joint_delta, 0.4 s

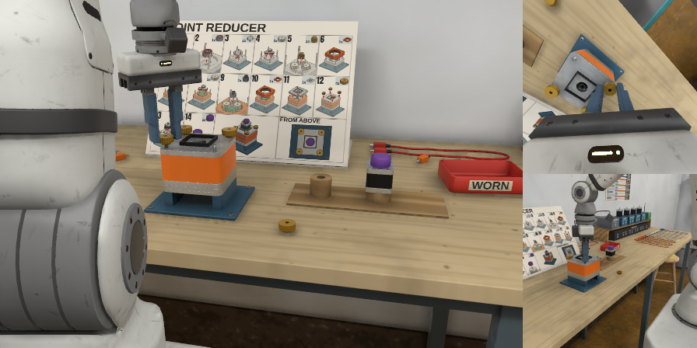R joints -12 8 120 0 52 -33, 460 88 127, 0 0 -100, -71 70 0, 24. Torso joints 405. Base. Camera -222 -220 334, 91 21 -35, 22 -97 -1

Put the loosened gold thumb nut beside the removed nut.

R500498502500499002495
